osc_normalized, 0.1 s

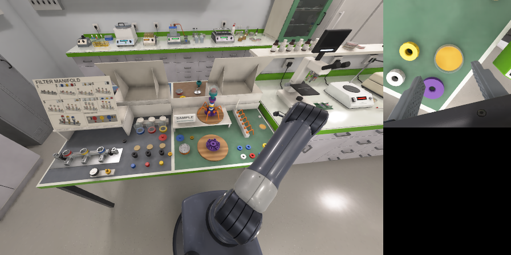R 466 -475 80, -1 0 -100, 76 -66 -1, 68. Base. Head -6 49. Camera 19 143 751, 65 -7 -76, -11 -99 0

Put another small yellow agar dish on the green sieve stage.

[0.002, 0.002, -0.007, 0.000, 0.000, 0.000, -0.24, 0.000, 0.000, 0.000, 0.000, 0.000]
